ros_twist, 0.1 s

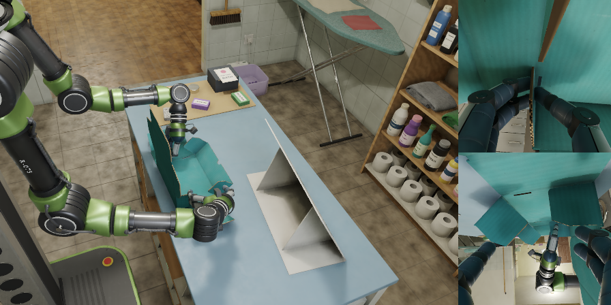R 520 -164 97, 8 86 -51, -99 10 1, 97, tips 0 -58 146, 12 57 147, -12 56 147. L 472 110 36, -32 0 -95, 0 -100 0, 0, tips 0 5 144, 12 -10 147, -12 -7 146. Base. Camera 204 -879 1025, 34 64 -69, 91 -42 6

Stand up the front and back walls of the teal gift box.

right_twist: {linear: {x: 0.000, y: 0.000, z: 0.000}, angular: {x: 0.00, y: 0.00, z: 0.00}}
right_gripper: {position: 0.126}
right_thumb: {thumb_x: 0.000, thumb_y: 0.000, thumb_z: 0.000}
right_index: {index_x: 0.000, index_y: 0.000, index_z: 0.000}
right_middle: {middle_x: 0.000, middle_y: 0.000, middle_z: 0.000}
left_twist: {linear: {x: 0.000, y: 0.000, z: 0.000}, angular: {x: 0.00, y: 0.00, z: 0.00}}
left_gripper: {position: 0.000}
left_thumb: {thumb_x: 0.000, thumb_y: 0.000, thumb_z: 0.000}
left_index: {index_x: 0.000, index_y: 0.000, index_z: 0.000}
left_middle: {middle_x: 0.000, middle_y: 0.000, middle_z: 0.000}
cmd_vel: {linear: {x: 0.000, y: 0.000}, angular: {z: 0.00}}
